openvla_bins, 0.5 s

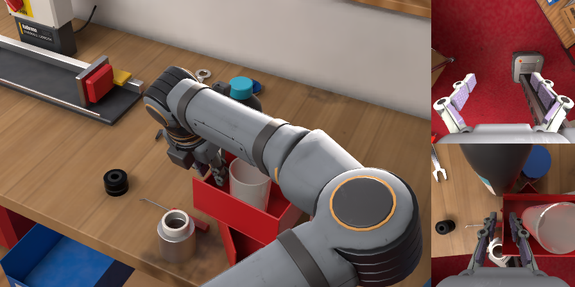R -8 47 908, 21 48 85, 83 38 -42, 27. L -740 224 690, 0 74 67, 95 -20 22, 106. Camera 765, 0 -74 -67

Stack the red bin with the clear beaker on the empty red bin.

111 105 61 128 128 128 65 128 128 128 128 128 128 255
